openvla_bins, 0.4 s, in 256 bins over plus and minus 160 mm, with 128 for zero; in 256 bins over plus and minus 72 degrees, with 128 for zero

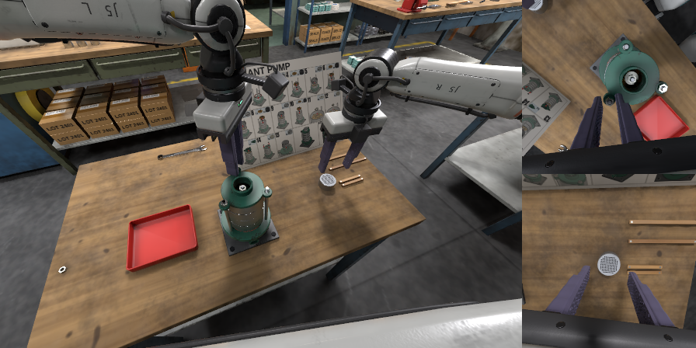R 208 -25 562, 0 63 77, 98 -16 13, 64. L -56 -21 435, 0 64 77, -27 74 -62, 22. Base. Head -7 50. Camera 511, 0 -64 -77

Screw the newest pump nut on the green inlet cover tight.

128 128 128 128 128 128 128 128 128 128 128 128 128 16 128 128 128 128 128
